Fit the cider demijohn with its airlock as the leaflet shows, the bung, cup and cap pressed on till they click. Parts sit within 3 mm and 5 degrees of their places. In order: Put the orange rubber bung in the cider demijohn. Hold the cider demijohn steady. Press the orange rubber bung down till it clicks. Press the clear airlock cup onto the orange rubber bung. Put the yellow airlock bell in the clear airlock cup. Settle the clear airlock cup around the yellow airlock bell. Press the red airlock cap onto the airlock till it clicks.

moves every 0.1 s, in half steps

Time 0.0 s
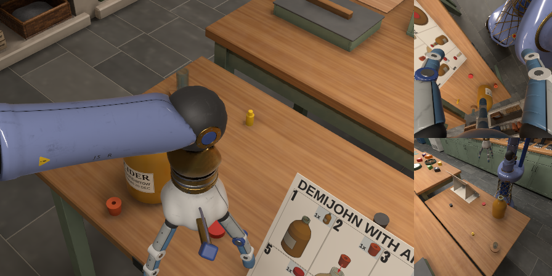C546 R498673362500600499405500531142t500418647i571541647m429541647e426597326

hold
R498504506500504500500t500506500i495497500m505497500
R493510512500508500500t500512500i490494500m510494500
R487520525500516500500t500511500i490495500m510495500
R479530539500526500500t500509499i491495499m509495499
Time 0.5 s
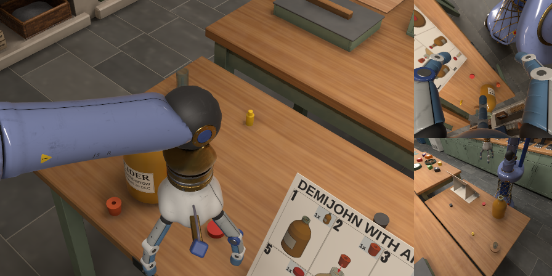C546 R496676366500600499408500539123t500430647i560535647m440535647e426597326

R473538550500532500500t500506500i491495500m509495500
R472542554500536500500t500505500i491494500m509494500
R469544555502536501500t500506500i490494500m510494500
R469544555502536501500t500507500i490494500m510494500
R469544555502536501500t500508500i490494500m510494500
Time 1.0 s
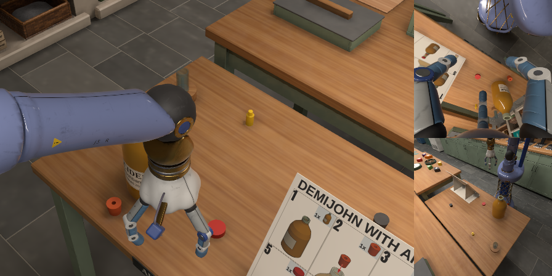C546 R488687380499600499426500567094t500440647i546526647m454526647e429597330

R471542556501536498500t500508500i490494500m510494500
R471542556501536498500t500508500i490494500m510494500
R471542556502536501500t500508500i490494500m510494500
R472544554502536501500t500508500i495498500m505498500
R472544554502536501500t500511500i496498500m504498500
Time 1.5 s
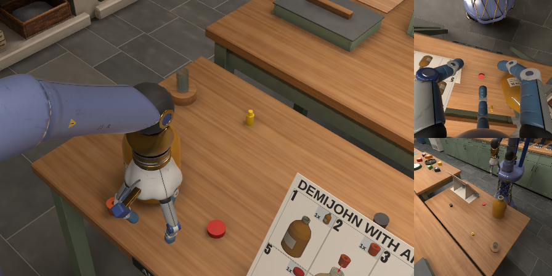C546 R480699395500600499452501588066t500453647i533519647m467519647e435597338

R469542555502536501500t500512500
R471542556502536501500t500504499i492495498m508495498
R469542555503536499500t500512496i481489493m519489493
R472542554503536499500t500503499i497498499m503498499
R472542554502536501500t500501501i507504502m493504502
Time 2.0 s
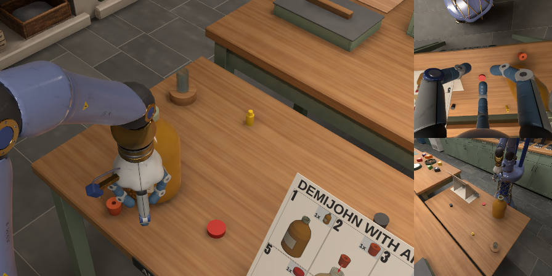C546 R472711409500600499483501599041t500466645i523513644m478513644e441599349

R471542556502536501500t500497502
R469542555502536501500
R469542555502536501500
R471544556502536501500
R471544556503536499500
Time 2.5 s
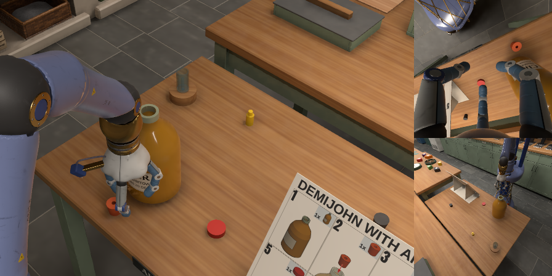C546 R464722424500600499517501599056t500464646i531518647m469518647e445605364

R472542554503536499500
R472542554502536501500
R471542556502536501500
R469542555502536501500
R469542555502536501500
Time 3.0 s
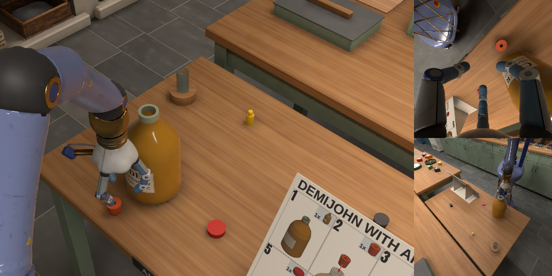C546 R456734438500600499548501588056t500464646i531518647m469518647e443613380

R469542555502536501500
R472542554502532501500
R473540552502526501500
R478532543503518499500
R483522530
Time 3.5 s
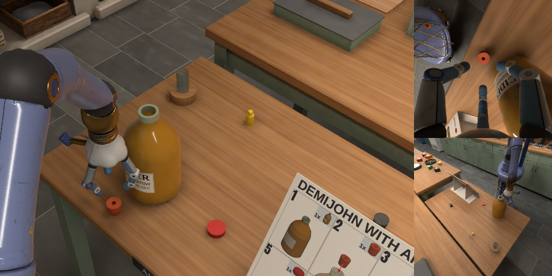C546 R449744451500600500568500574056t500464646i531518647m469518647e439623393

R491512514
R498504506
hold
hold
R501502498
R501512496
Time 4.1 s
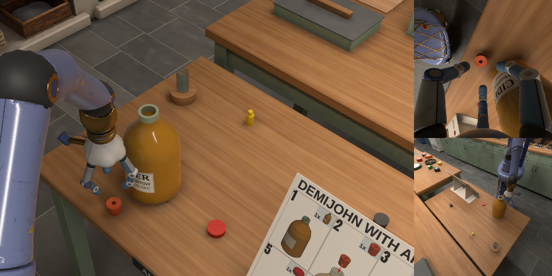C546 R449745452500600501567499574056t500464646i531518647m469518647e438625394

R502524494
R505542493
R505556491
R502558494
R501548498500500500500
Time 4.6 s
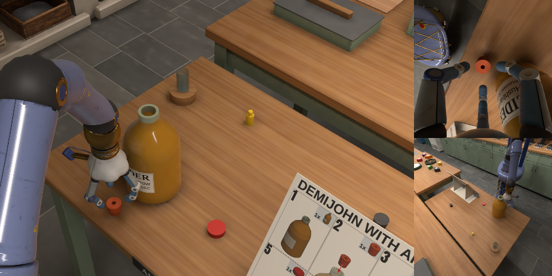C546 R450757451500600500567500574056t500464646i531518647m469518647e440631399

R500536500
R500526500
R500516500
R500510500
hold
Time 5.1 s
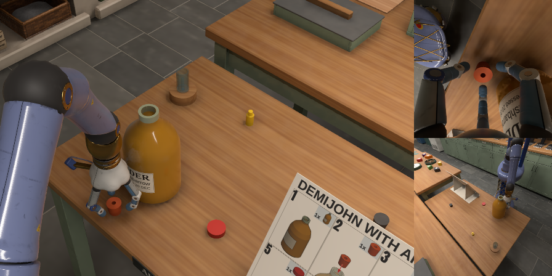C546 R450763451500600500567500574056t500464646i531518647m469518647e440635402

hold
R500500500
hold
Rt500502500i497499500m502499500
Rt500508500i493496500m507496500
Rt500511500i490494500m510494500
Rt500511500i490494500m510494500
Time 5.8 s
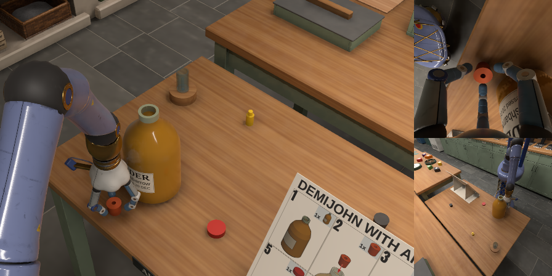C546 R450764451500600500567500574042t500471646i525515647m474515647e440635402

Rt500511500i490494500m510494500
Rt500507497i490494496m510495496
Rt500515492i480488488m519489489
Rt500519489i475485483m524486484
R500498500t500520490
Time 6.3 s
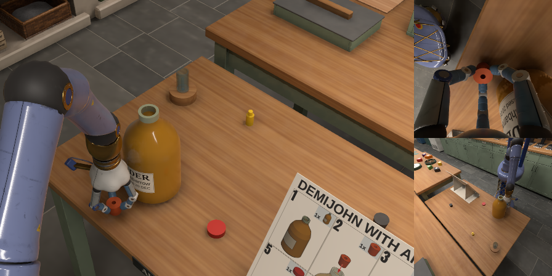C546 R450764451500600500567500574027t500478646i519511646m482510645e440635402

R500490500m522488486
R500480500i476485485
R500464500
R500452500
R501452498
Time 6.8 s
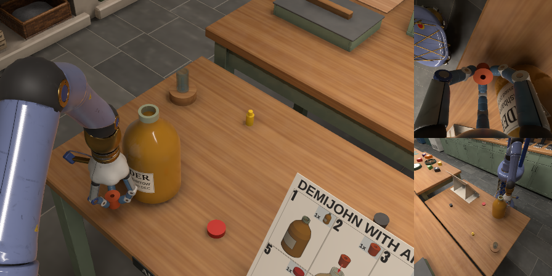C546 R450757451500600501567499574026t500478645i518512646m483509645e440631399

R501458498i477483485m521489488
R501474498
R500490500
hold
hold
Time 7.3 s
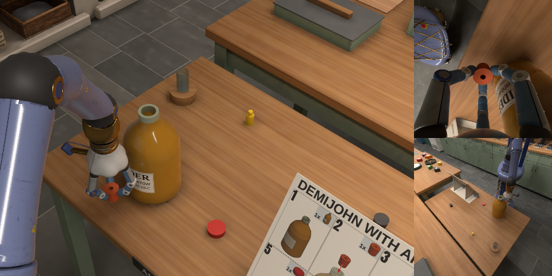C546 R450751451500600500567500574026t500478645i519512646m483509645e439627396

R498492493i478482484
R497480484
R498458471
R496440458
R494424445t500521489i476481483m522489487
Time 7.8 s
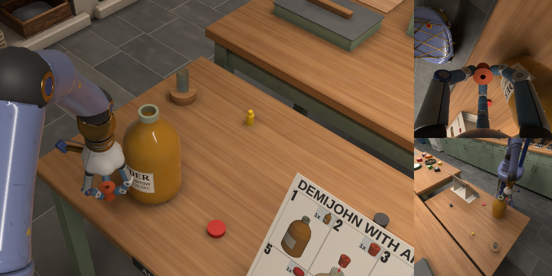C546 R449741444500600501567499574026t500478646i519511646m483509645e438620390

R493416436t500524487i473480479m525487484
R492412433t500527485i470478476m528485481
R492410433t500528483i468477474m529484479
R492410435t500528484m528484480
R492410435
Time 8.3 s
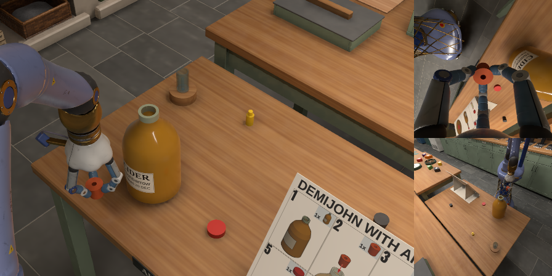C546 R447718426500600502567499574025t500478645i519511646m484509644e435604366

R492410435
R492410433
R492410433
R493412436
R493420442
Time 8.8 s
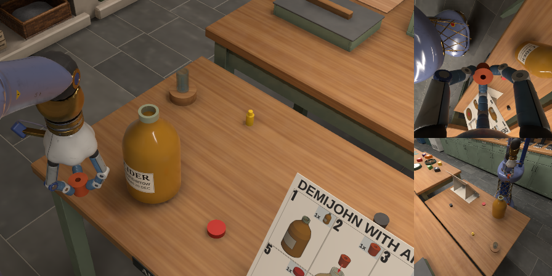C546 R445694409500600502567499574025t500478645i519511646m484509644e431597338

R492432450
R496450464
R497468478
R499486491
Rt500526486i471477477m525486484
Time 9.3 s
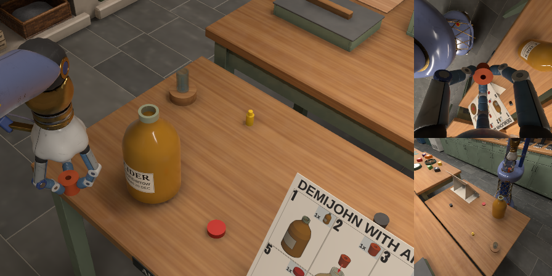C546 R444685402500600501567499574025t500478645i519511646m484509644e429597325

Rt500520490i478480483m518490490
Ri478480484m517490491
hold
B504503497
B510507491
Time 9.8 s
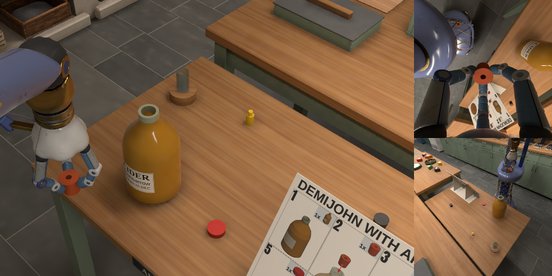C546 R444685403500600501568500573026t500478645i520510646m484510645e429597326

B517512485
B523516480
B530520474
B536524469
B541528465
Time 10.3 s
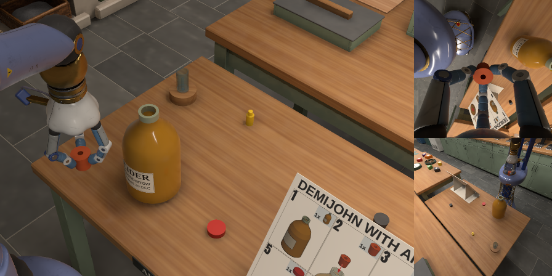C546 R448685419500600500574500567026t500478645i520510646m484510645e426597342

Rt501521489i476481483m516489491 B544530461
B548532458
B550533457
B551534457
B550533457
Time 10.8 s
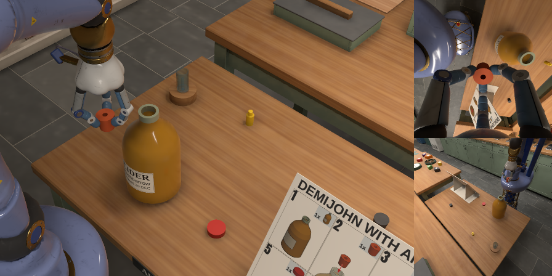C546 R456685445500600500584500555026t500478645i520511646m484510645e423597371

B548532458
B546531460
Rt501521489m515490491 B543529464
B538525468
B532522472
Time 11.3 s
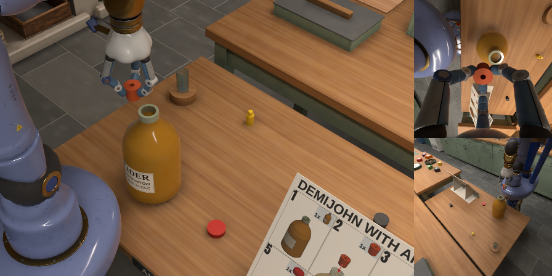C546 R467685466500600500590500543026t500478645i520511646m483510645e424597398

B526518477
B519514483
B512508489
Rt501521489i476480482m514490492
hold
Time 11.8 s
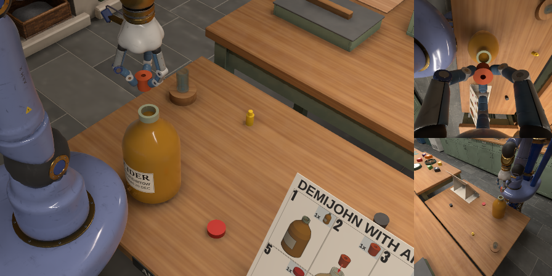C546 R471685472500600500592500539026t500478645i520511646m483509645e425597408

hold
hold
hold
hold
R504516501501500503500
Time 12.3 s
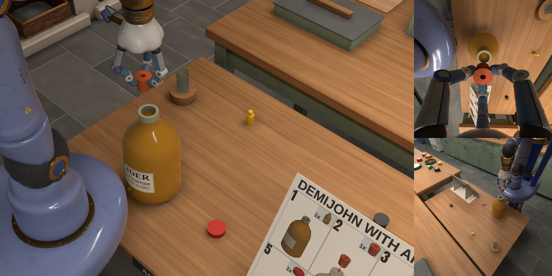C546 R471685472500600500592500539026t500478645i520511645m483509645e425597408

R506536502503500503500t501522488m514491493
R508556501503500503500
R506566500503500503500t501525486i473478478m517489490
R504562499t501527484i470477475m521487487
R502546501t501529482i467475472m524485484
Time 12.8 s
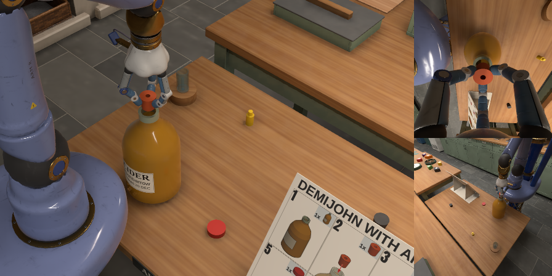C546 R472700472497600502592502539026t500478645i519511645m483509645e430597414

R500530500t501529482
R500520500t501528484
Rt501523488i474478479m518489490
Rt501519490i478479483m513491493
Rt501521489i476479482
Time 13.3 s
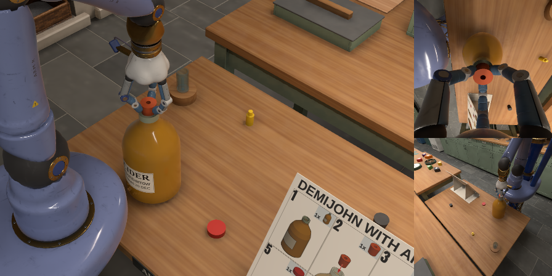C546 R472704472497600502592502539026t500478645i519511645m483509645e431597417

R500500500t501522489
hold
R500506500
R500512500
R500514500
R500512500
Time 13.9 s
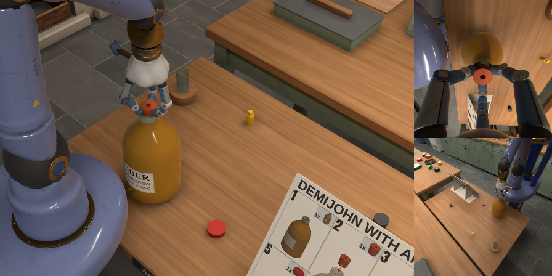C546 R472706472498600502592501539026t500478645i519511645m483509644e432597418

R500514500t501524487i475478480m515491493
R500518500t501526485i472476476m518489490
Rt500526486i468482477m529484479
Rt500527485i467481475m530483477
Ri467481476
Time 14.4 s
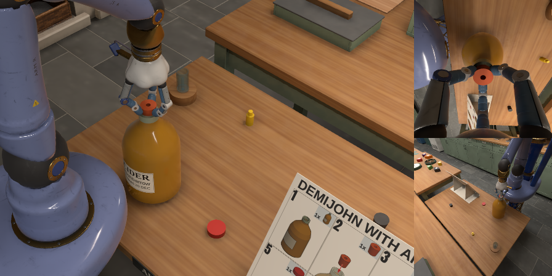C546 R472706472497600503592501539025t500478644i519511645m484509644e432597418

Rm530483478
hold
R500506500
R500498500
R500496500
R500496500t500524488i470481479m528485481
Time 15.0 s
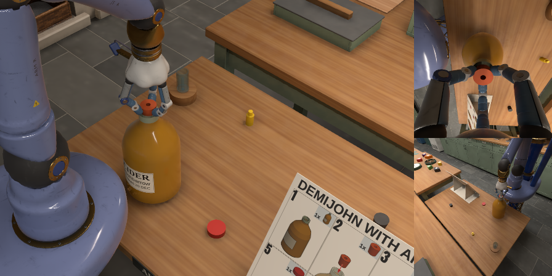C546 R472706472497600502592502539025t500478644i519512645m484509644e431597417

Rt500519491i476485485m521489487
Rt500518492i477485486
Rt500514494i482489490m516491491
Rt500505498i493496497m506497497
Rt500500499i500501500m500501500
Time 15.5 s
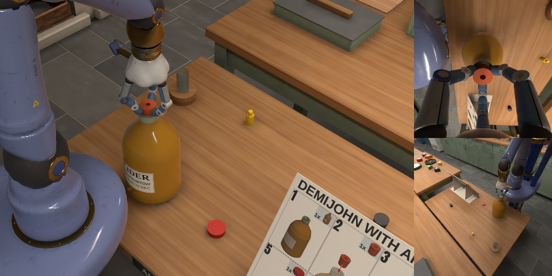C546 R472705472497600502592501539027t500477645i519512645m483509644e431597417

Rt500499500i501500500m500501500
Rt500499500i501500500m499501500
Rt500498500i501501500m499501500
Rt500495500i504502500m495503500
Rt500494500i505503500m493504501
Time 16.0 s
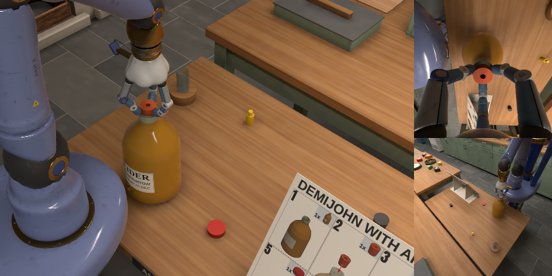C546 R472705472497600502592501539034t500473645i522514646m480511645e431597417

Rt500496501
Rt500498501i503501501m496503502
R500498500t500499501
R499484502497500497500m498501501
R497472501496500494500
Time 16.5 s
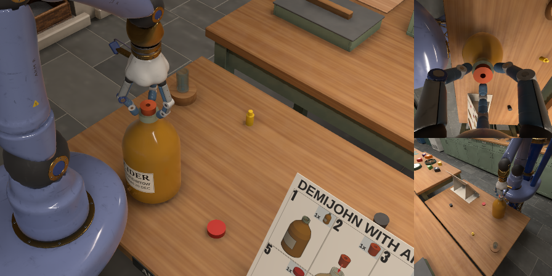C546 R472704472498600502592501539046t500469646i527516647m473515647e431597417

R497472501498500495500
R498480499
hold
hold
hold
Rt500505500i495497500m505497500
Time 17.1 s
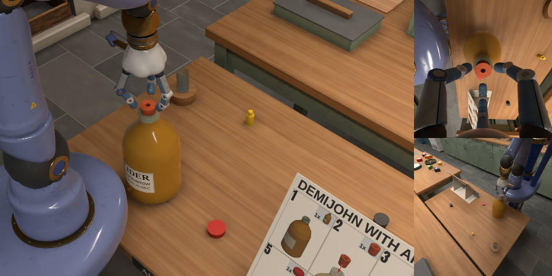C546 R471700472501600501592499539046t500469646i527516647m473515647e429597414

R500498500t500511500i490494500m510495500
Rt500512500i489494500m511494500
Rt500504500i497498499m503499499
Rt500508497i488493495m511493495
Rt500502500i498498500m502499500
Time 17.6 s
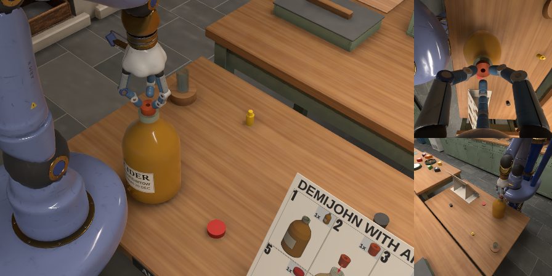C546 R471700472501600501592499539022t500481646i516509646m484510645e429597414

Rt500503501i498499501m502499501
Rt500503499i497498499m503498499
Rt500515493i481489489m519489489
Rt500503499i497498499m503498499
R500504500t500506498i493496497m507496497
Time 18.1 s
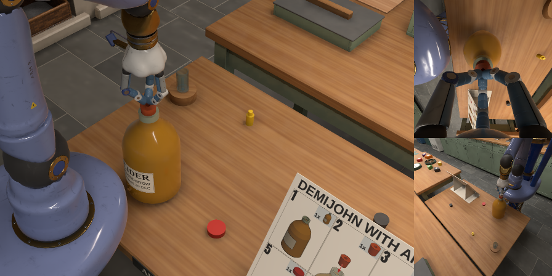C546 R471700472501600501592499539000t500491643i506503642m493503642e429597414

R500510500t500493504i508505505m493505505
R500514500t500494503i507505504
R500514500
R500512500
R500516500t500497501i503502501m496502501
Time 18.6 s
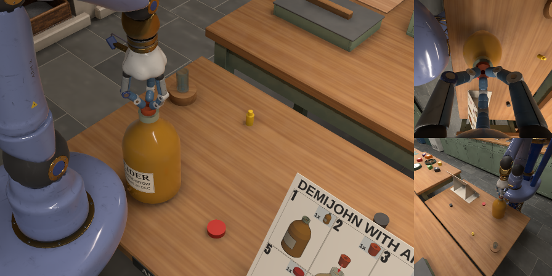C546 R471701472501600501592499539010t500487645i512507646m489507646e430597415

Rt500496501
R500516500t500496502i504502502m495502502
Rt500495503
Rt500498501i500500501m499500500
Rt500502500i495497498m504497498
R500510500t500505498i491495496m508495496
R500500500t500506498i490494495m509494495
R502482501t500502499i496498497m504498498
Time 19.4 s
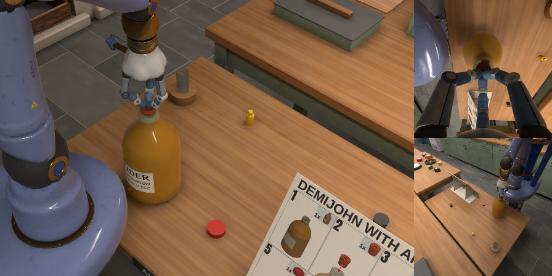C546 R471702472500600500592500539000t500490643i506503643m493503642e430597416

R501460503t500490502i508505502m492505502
R499460515500496500500t500479503i520512504m481512504
R502476535500492500500t500477503i523513504m478513504
R505498557500490500500i517510502
R506518577500488500500
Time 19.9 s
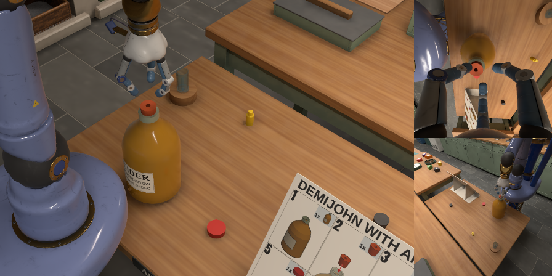C546 R472695479500600500590499543047t500467647i527515647m473515647e431597418

R508532590500484500500
R512540596500482500500
R515544595503482499500
R517548593503482499500
R519550594503482499500
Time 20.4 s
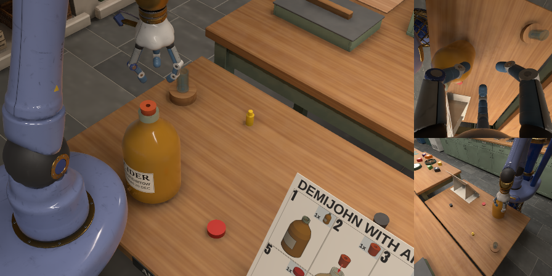C546 R475706504500600500582500557053t500465647i530518647m470517647e442602440

R524550594503484499500
R524550592503484499500
R524550592503482499500
R522550593503482499500
R522550593503482499500
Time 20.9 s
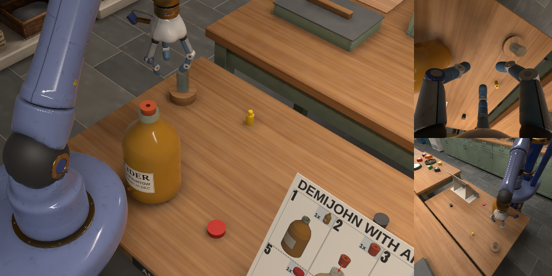C546 R480719528500600499573500569053t500465647i530518647m470517647e452617463

R522550593503482499500
R522550593503482499500
R520548586503484499500
R517542576503488499500
R513532558503492499500
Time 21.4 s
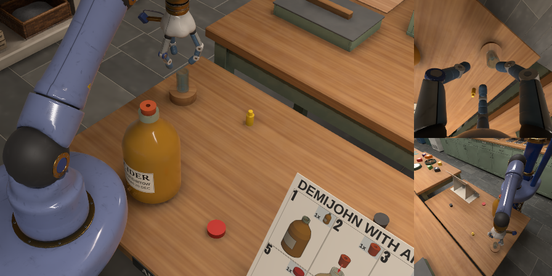C546 R485732551500600499562501578053t500465647i530518647m470517647e458639480

R510522538
R505510521503498499500
R503504510
hold
hold
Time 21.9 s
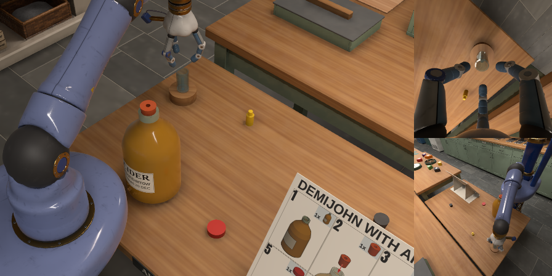C546 R486735557500600500560500580053t500465647i530518647m470517647e459646484

hold
hold
hold
R502498501
hold
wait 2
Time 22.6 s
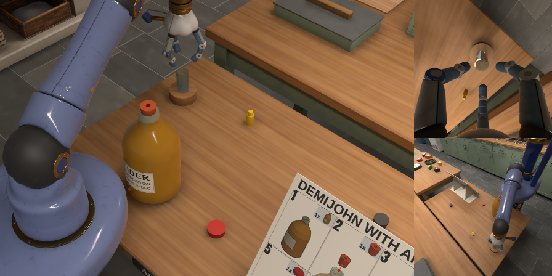C546 R487735557500600500560500580053t500465647i530518647m470517647e459646484

R503510497
R504526495
R506546494
R504558495
R503558497
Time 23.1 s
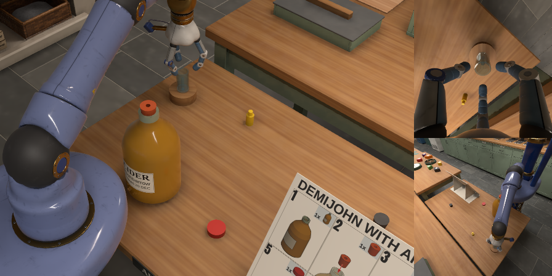C546 R488744556500600500560500580053t500465647i530518647m470517647e460649485

R500548500
R500536500
R500526500
R500516500
R500510500
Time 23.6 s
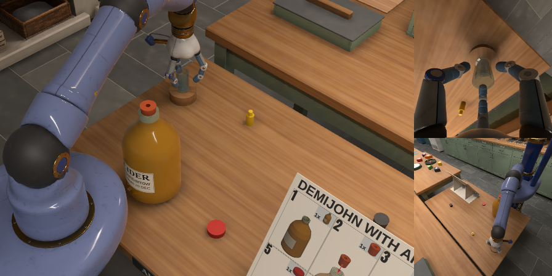C546 R488753556500600500560500580053t500465647i530518647m470517647e461654487

R500506500
hold
hold
hold
R498500499t500502499i498499499m503499499
R496502499t500507498i491495497m509495497
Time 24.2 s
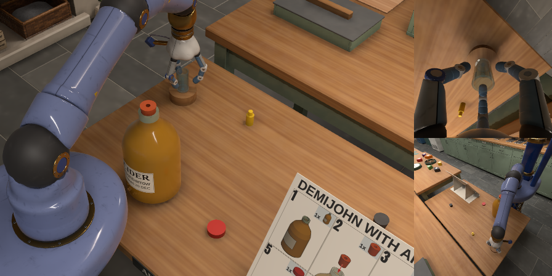C546 R488754556500600500560500580051t500466646i529517646m472516646e461655487

Rt500505500i496498500m504498500
Rt500508501i494496501m506496501
Rt500509501i493496501m508495501
Rt500510500i491495500
Rt500508497i490495496m510495496
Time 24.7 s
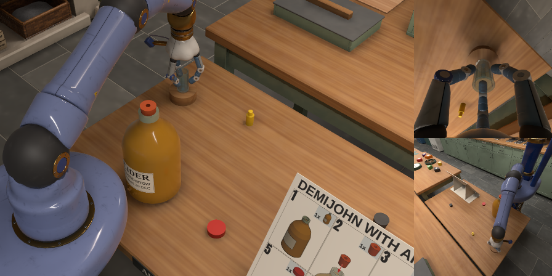C546 R487754555500600500560500580032t500476647i522513647m480512647e461655487

Rt500518491i477487487m522487486
Rt500527483i466480474m534481474
Rt500528483i466479474m534481474
R500494500t500522488i471482480m527485482
R500486500t500518491i475484484m523488486
